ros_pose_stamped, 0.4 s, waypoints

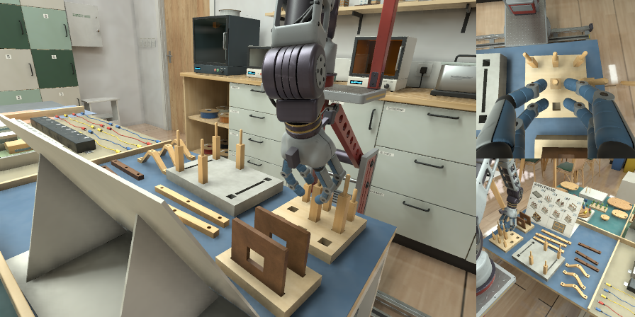R 614 252 103, -44 2 -90, 4 100 0, 25, tips 18 -20 146, 18 21 146, -18 20 147, -18 -20 147. Base. Camera 1093 470 356, -70 -62 -36, -67 74 3
pose: {position: {x: 0.6141, y: 0.2522, z: 0.1030}, orientation: {x: -0.019, y: -0.974, z: -0.005, w: 0.225}}
gripper: {position: 0.0251}
thumb: {thumb_x: 0.0184, thumb_y: -0.0202, thumb_z: 0.1463}
index: {index_x: 0.0184, index_y: 0.0209, index_z: 0.1465}
middle: {middle_x: -0.0184, middle_y: 0.0201, middle_z: 0.1466}
ring: {ring_x: -0.0184, ring_y: -0.0198, ring_z: 0.1465}
base: {forward: 0.0000, left: 0.0000, turn_left: 0.000}

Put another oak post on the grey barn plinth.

pose: {position: {x: 0.6124, y: 0.2521, z: 0.0899}, orientation: {x: -0.019, y: -0.974, z: -0.005, w: 0.225}}
gripper: {position: 0.0248}
thumb: {thumb_x: 0.0184, thumb_y: -0.0209, thumb_z: 0.1463}
index: {index_x: 0.0184, index_y: 0.0209, index_z: 0.1466}
middle: {middle_x: -0.0184, middle_y: 0.0192, middle_z: 0.1458}
ring: {ring_x: -0.0184, ring_y: -0.0193, ring_z: 0.1459}
